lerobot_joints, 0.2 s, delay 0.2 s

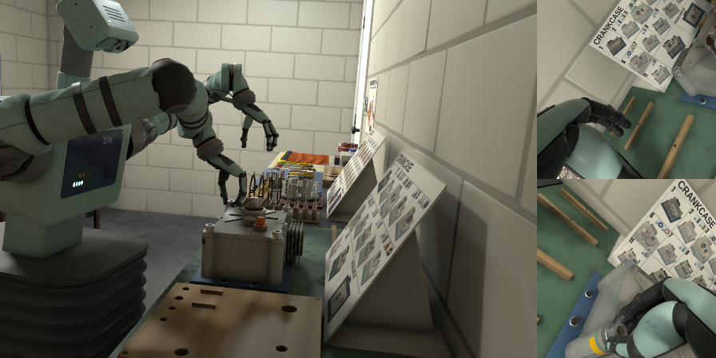R joints 126 7 -85 96 112 -109 157, 367 172 979, 0 0 -100, 100 -9 0, 11, tips 12 26 105, 17 50 106, 4 50 106. L joints -32 93 71 129 125 -90 54, 364 361 1093, 1 0 -100, -98 19 -1, 66, tips 13 0 105, 20 -79 106, 5 -78 105. Torso joints 202. Camera 741 -872 1241, -26 95 -18, 96 28 6
{"right_j1.pos": 126.4, "right_j2.pos": 6.8, "right_j3.pos": -85.1, "right_j4.pos": 95.7, "right_j5.pos": 112.0, "right_j6.pos": -108.8, "right_j7.pos": 156.8, "right_grip.pos": 14, "right_thumb_x.pos": 12.4, "right_thumb_y.pos": 26.4, "right_thumb_z.pos": 105.0, "right_index_x.pos": 17.5, "right_index_y.pos": 50.4, "right_index_z.pos": 105.7, "right_middle_x.pos": 3.5, "right_middle_y.pos": 50.0, "right_middle_z.pos": 105.8, "left_j1.pos": -31.7, "left_j2.pos": 93.3, "left_j3.pos": 71.3, "left_j4.pos": 129.0, "left_j5.pos": 125.2, "left_j6.pos": -90.0, "left_j7.pos": 53.6, "left_grip.pos": 82, "left_thumb_x.pos": 12.8, "left_thumb_y.pos": 0.0, "left_thumb_z.pos": 104.7, "left_index_x.pos": 19.9, "left_index_y.pos": -78.8, "left_index_z.pos": 105.7, "left_middle_x.pos": 5.1, "left_middle_y.pos": -78.5, "left_middle_z.pos": 105.1, "t1.pos": 201.5}

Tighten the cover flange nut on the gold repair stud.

{"right_j1.pos": 126.2, "right_j2.pos": 6.6, "right_j3.pos": -84.9, "right_j4.pos": 95.6, "right_j5.pos": 111.5, "right_j6.pos": -108.7, "right_j7.pos": 155.9, "right_grip.pos": 0, "right_thumb_x.pos": 13.7, "right_thumb_y.pos": 28.3, "right_thumb_z.pos": 104.5, "right_index_x.pos": 17.3, "right_index_y.pos": 49.0, "right_index_z.pos": 105.2, "right_middle_x.pos": 3.4, "right_middle_y.pos": 49.4, "right_middle_z.pos": 105.3, "left_j1.pos": -31.7, "left_j2.pos": 93.3, "left_j3.pos": 71.2, "left_j4.pos": 129.0, "left_j5.pos": 125.2, "left_j6.pos": -90.0, "left_j7.pos": 53.5, "left_grip.pos": 82, "left_thumb_x.pos": 13.0, "left_thumb_y.pos": 0.5, "left_thumb_z.pos": 104.8, "left_index_x.pos": 19.9, "left_index_y.pos": -78.9, "left_index_z.pos": 105.7, "left_middle_x.pos": 5.9, "left_middle_y.pos": -78.6, "left_middle_z.pos": 105.2, "t1.pos": 201.5}
